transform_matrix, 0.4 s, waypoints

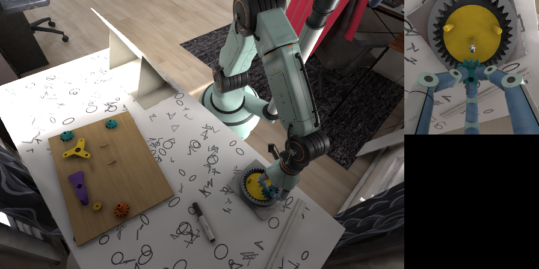R 290 342 84, 2 1 -100, -30 95 0, 13, tips 0 -14 146, 12 7 146, -13 8 146. Base. Camera 686 252 753, -54 -26 -80, -54 84 9
matrix: -0.953 -0.301 0.025 0.290 -0.300 0.954 0.013 0.342 -0.027 0.005 -1.000 0.084; gripper: 0.013; thumb: 0.000 -0.014 0.146; index: 0.012 0.007 0.146; middle: -0.013 0.008 0.146
base: 0.000 0.000 0.000

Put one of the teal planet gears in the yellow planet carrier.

matrix: -0.954 -0.300 0.022 0.291 -0.300 0.954 0.019 0.342 -0.026 0.012 -1.000 0.078; gripper: 0.000; thumb: -0.001 0.001 0.138; index: -0.007 -0.003 0.136; middle: 0.006 -0.004 0.133
